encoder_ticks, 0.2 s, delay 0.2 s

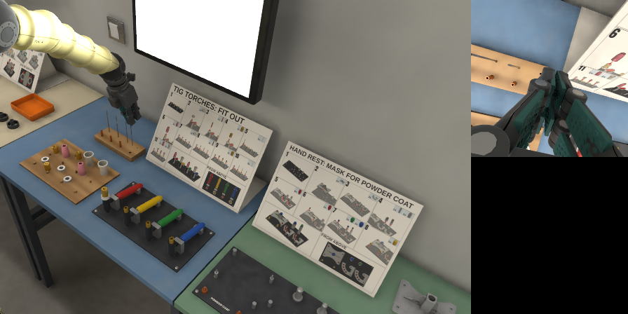R joints 147 0 14 98 -21 -35 26, 826 -104 173, 30 -3 -96, 1 -100 3, 2. Torso joints 556. Base. Camera 21 -1010 1026, 66 39 -64, 57 -81 10
3723,2048,2206,3161,1804,1647,2343,2,556,0,0,2048

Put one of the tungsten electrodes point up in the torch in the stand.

3816,2081,2194,3279,1796,1669,2348,0,556,0,0,2048
